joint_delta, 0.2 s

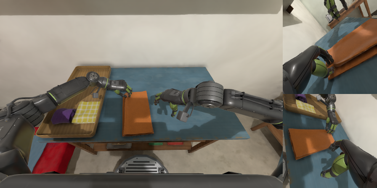R joints 62 58 -69 139 56 -66 35, 357 -112 883, 2 3 -100, 71 71 4, 79, tips 15 -1 125, 24 94 125, 7 94 125, -10 40 66, -21 39 59. L joints 59 41 -74 77 127 -51 -77, 508 92 788, 3 -37 -93, -8 92 -37, 12, tips 15 -34 124, 23 -61 125, 6 -62 125, -10 -40 65, -21 -39 59. Torso joints 358. Base. Head 0 51. Camera 98 0 1320, 62 0 -78, 0 -100 0

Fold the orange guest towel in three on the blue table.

R500500500500500500500499t500500500i500499500m500500500r500500500l500500500 L497501503498504498495501t500498499i499501499m500501500r500500501l500500500 B500500500 E500499
